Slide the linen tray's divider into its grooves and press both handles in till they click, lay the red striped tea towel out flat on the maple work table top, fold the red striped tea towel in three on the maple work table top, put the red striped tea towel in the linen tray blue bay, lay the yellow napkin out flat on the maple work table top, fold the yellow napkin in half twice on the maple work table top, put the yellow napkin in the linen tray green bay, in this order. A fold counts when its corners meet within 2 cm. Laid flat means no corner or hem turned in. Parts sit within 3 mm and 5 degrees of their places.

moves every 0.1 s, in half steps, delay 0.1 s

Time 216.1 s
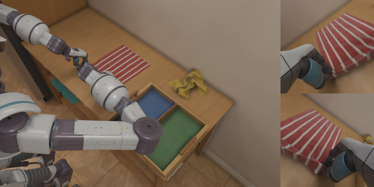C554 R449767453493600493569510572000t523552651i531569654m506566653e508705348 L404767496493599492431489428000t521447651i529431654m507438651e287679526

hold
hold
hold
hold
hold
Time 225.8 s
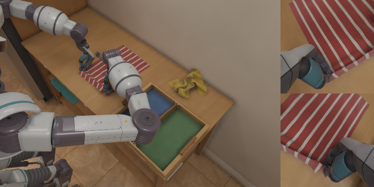C554 R449770453454574451552567553000t523553651i531569654m506566653e506705358 L404770495454574451449433447000t521447650i529431654m507438651e306677529

hold
hold
hold
R497498499t501515493i499487494m500498498 L497498499t502491496i500510496m500496501
R497496497t500497499i499501498m500509500 L497496497t501507501i500496499m499486503
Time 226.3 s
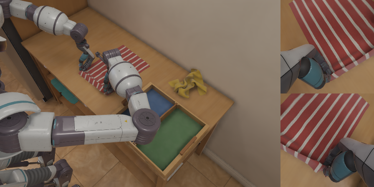C554 R449770453454574451552567553000t523553651i531569654m506566653e506705358 L404770495454574451449433447000t521447650i529431654m507438651e306677529

R496494495t499481502i499514500m499518502 L495494498t501521503i501485500m499481503
R496494495t499477503i499516501m500519502 L496494495t501523503i500483500m500483502
R496494495t499478503i500515502 L496494495t500519502i500486501m500486501
R497494497t499491501i500506501m500508501 L496494495t500508501i500495501m500490502
R497496497t500498500i500501500m500506501 L496494495t500502500m500491502
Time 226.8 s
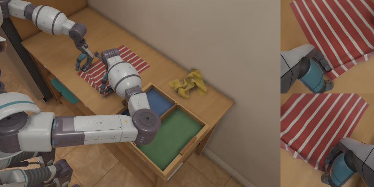C554 R447768451454574452552567554034t521530653i530586655m506583654e506704358 L403768494454574451449433446033t521469653i530414654m506418653e305677529

R495492498502500499500 L496494495502500499500m500493501
R494486496504500499500 L498488494503500497500m500495501e494488500
R494474496508500493500e507482491 L496476495508500493500
R495464493513500488500m500499500 L493464494513500488500m500501500
R494452496516500485500m500498500 L493452494516500485500m500503500
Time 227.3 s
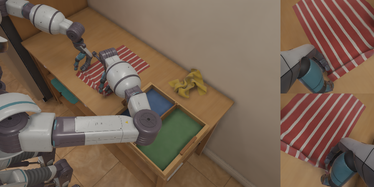C554 R447763451458579456555561557036t521530653i530586655m506588655e507701356 L402763493458579455446438443037t522470653i530414655m506410655e301673528

R492460490516500485500 L491458493516500485500m500504499
R495464493513500488500 L496462495513500488500
R499474496510500492500 L498474494510500492500
R499488498505500496500 L499488496
L500496500501500497500
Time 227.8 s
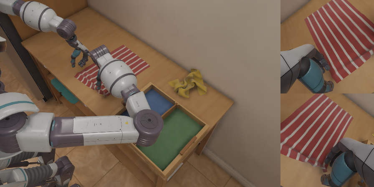C554 R446756450465587464560550562035t521530653i530586655m506586655e508698353 L401756492465586463441450437035t522470653i530414655m506414654e295670528

hold
hold
hold
B504498500
B516495500
B530490499
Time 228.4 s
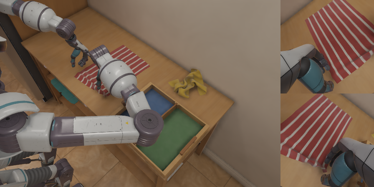C554 R446755450465587464560550563035t521530653i530586655m506586655e509698353 L401756492466587463440450437035t522470653i530414655m506414654e295670527

B540487499
B538487499
B526491499
hold
R486490493501500497500
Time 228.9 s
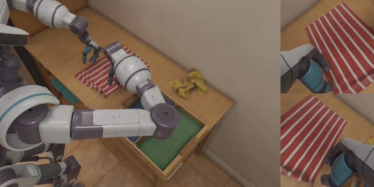C554 R463757458464586464560551562035t521530653i530586655m506586655e524698360 L419757501465586463440449438035t522470653i530414655m506414654e311670536

hold
hold
hold
hold
hold
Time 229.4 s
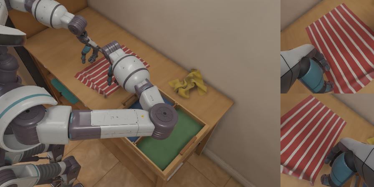C554 R461756457465587464560550562035t521530653i530586655m506586655e523698360 L416756500466587463440450438035t522470653i530414655m506414654e310670535

hold
hold
hold
R505500507502496499500t500498500i500501500m500501500 L507500506501504497500t500501500i500498500m500498500
R509496512506490498500t500495500i500505500m500505500 L511496511502510495500t500505500i500495500m500495500
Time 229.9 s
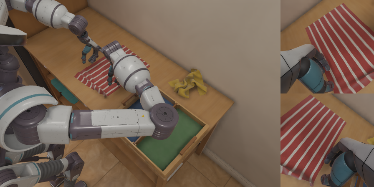C554 R461755457465587464560550562035t521530653i530586655m506586655e523698360 L416756500466587463440450438035t522470653i530414655m506414654e310670535

R515490522509484496500t500492500i500508500m500508500 L516490519504516490500t500508500i500492500m500492500
R520488529513478495500t500492500i500509500m500508500 L522488528506522487500t500509500i500492500m500492500
R525488535517472495500t500494500 L526488533507528484500t500506500
R526488537519470494500 L529492534506530483500
R528488536519470494500 L529490534508530482500
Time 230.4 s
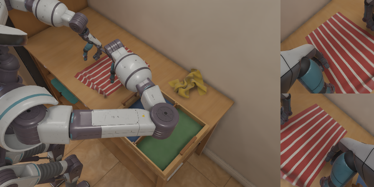C554 R465754463474591467551542575053t521522653i530595655m506595655e524697360 L421754506468591472427458446053t521479653i530405655m506405654e309670535

R525488535519470494500 L529488534508528482500e484498498
R525488535519470494500 L526486533508528482500
R527490535519472494500e504494488 L526486533505530481500
R527490535519472494500 L526488533505530481500
R529488534519470494500 L527490535508528482500e486502497
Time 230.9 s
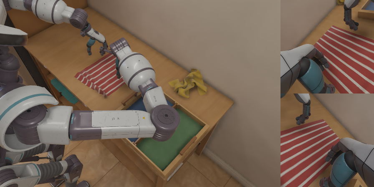C554 R472751472486596477531527591055t521520653i530596655m506595655e524696357 L429751514477596485410473466055t521480653i530405655m506404654e306671535

R529486534519470494500 L529488534508528482500
R530488533517470495500 L529486536508530482500
R528496532517472495500 L526492533506530483500
R529492536519470494500 L529490536505530481500
R527494535517470495500 L529494536506530483500
